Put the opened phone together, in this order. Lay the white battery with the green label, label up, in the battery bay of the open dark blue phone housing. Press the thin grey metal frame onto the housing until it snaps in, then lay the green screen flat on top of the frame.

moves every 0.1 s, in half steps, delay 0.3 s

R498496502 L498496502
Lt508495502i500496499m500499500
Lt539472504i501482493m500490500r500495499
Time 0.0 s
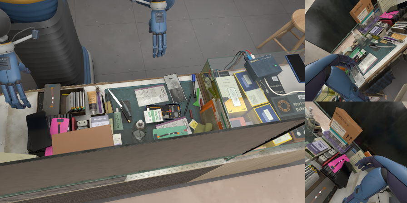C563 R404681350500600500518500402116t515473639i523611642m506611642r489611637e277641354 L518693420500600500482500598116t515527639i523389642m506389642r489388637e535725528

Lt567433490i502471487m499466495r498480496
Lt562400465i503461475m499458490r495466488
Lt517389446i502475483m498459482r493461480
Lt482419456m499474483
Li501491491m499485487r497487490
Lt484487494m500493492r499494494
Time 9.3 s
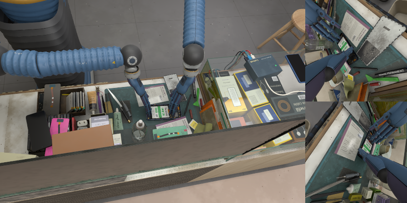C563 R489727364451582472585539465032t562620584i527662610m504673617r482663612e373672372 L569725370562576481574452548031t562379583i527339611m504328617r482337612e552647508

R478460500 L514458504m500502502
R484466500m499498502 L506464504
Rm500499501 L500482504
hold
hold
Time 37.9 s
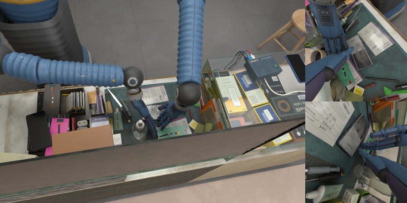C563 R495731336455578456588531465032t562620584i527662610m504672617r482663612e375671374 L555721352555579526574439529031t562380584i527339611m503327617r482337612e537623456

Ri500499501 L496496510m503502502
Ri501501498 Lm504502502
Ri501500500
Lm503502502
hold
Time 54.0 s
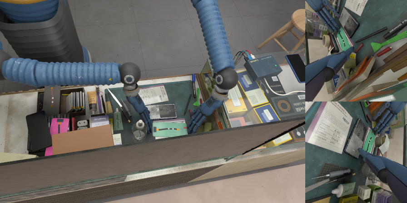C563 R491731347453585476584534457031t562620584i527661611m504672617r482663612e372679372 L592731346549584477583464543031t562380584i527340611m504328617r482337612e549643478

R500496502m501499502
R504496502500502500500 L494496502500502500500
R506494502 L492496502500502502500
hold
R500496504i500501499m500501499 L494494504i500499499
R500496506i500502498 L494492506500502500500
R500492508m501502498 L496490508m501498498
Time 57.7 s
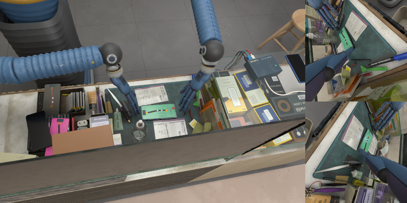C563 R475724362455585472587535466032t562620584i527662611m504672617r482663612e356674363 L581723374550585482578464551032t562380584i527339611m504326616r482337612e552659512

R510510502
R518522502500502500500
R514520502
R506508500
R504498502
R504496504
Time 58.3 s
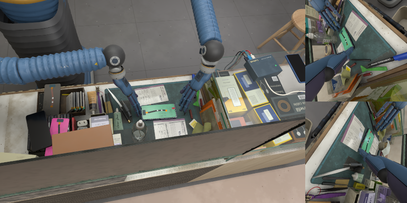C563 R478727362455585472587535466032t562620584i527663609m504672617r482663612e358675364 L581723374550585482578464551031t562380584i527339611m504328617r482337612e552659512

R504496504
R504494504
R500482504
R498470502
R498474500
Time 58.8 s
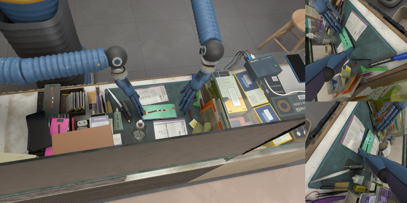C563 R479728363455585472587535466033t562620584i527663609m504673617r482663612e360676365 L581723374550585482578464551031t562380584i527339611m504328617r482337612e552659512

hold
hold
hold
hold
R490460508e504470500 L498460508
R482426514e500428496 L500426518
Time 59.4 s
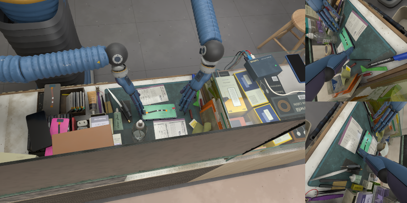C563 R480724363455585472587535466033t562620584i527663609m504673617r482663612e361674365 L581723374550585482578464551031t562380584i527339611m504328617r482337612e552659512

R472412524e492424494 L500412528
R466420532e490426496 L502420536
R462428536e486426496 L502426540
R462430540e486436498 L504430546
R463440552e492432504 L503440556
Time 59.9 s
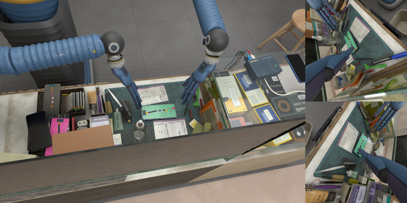C563 R476711367455585472587535466033t562620584i527663609m504673617r482663612e358662363 L582710378550585482578465551031t562380584i527339611m504328617r482337612e552662515

R467448554e496432508 L501450560
R478470538e504462508 L498470542
hold
R498498500
hold
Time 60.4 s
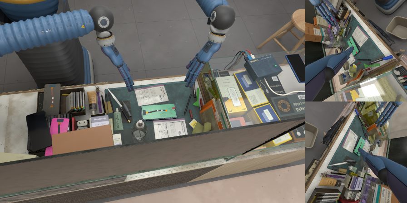C563 R467695378455585471587535466033t562620584i527663609m504673617r482663612e352642362 L583695391550585482578465551031t562380584i527339611m504328617r482337612e551673523

R496494502 L496494502
hold
L496492502
R498494502
hold
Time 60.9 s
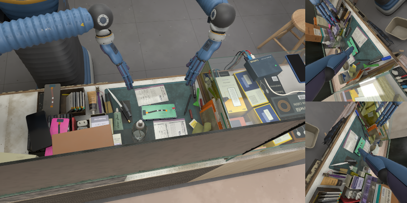C563 R466695379455585472587535466033t562620584i527663609m504673617r482663612e351641362 L583695392550585482578464551031t562380584i527339611m504328617r482337612e551674523

hold
hold
hold
hold
hold
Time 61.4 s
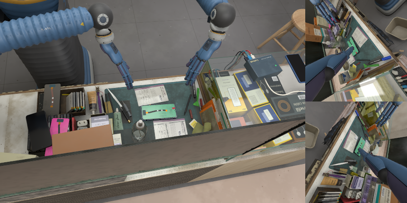C563 R466695379455585472587535466033t562620584i527663609m504673617r482663612e351641362 L583694392550585482578464551031t562380584i527339611m504328617r482337612e551674523

hold
hold
hold
hold
hold
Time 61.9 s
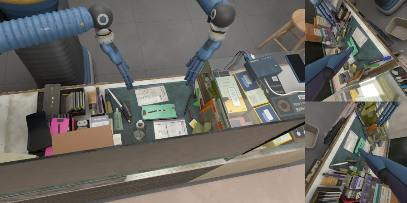C563 R466695379455585472587535466033t562620584i527663609m504673617r482663612e351641362 L583694392550585482578464551031t562380584i527339611m504328617r482337612e551674523

done
